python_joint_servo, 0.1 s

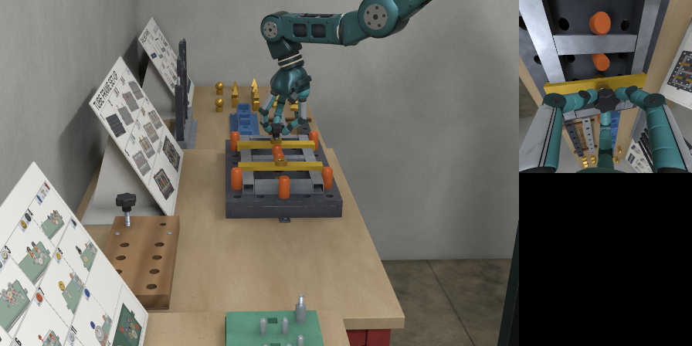R joints 35 40 46 -3 -109 -5, 490 -290 78, 24 -15 -96, 83 -48 28, 33, tips 0 -22 151, 22 13 152, -23 13 153. Torso joints 837. Base. Camera 606 1304 599, -4 -93 -37, -100 4 1
arm.servo_j([0.609, 0.701, 0.797, -0.047, -1.909, -0.086])
arm.gripper.move(0.033)
arm.move_thumb(0.000, -0.022, 0.151)
arm.move_index(0.022, 0.013, 0.152)
arm.move_middle(-0.023, 0.013, 0.153)
torso.move(0.837)
base.move(0.000, 0.000, 0.000)

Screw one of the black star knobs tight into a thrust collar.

arm.servo_j([0.615, 0.695, 0.809, 0.175, -1.861, 0.464])
arm.gripper.move(0.017)
arm.move_thumb(0.000, -0.013, 0.149)
arm.move_index(0.004, 0.005, 0.144)
arm.move_middle(-0.003, 0.002, 0.143)
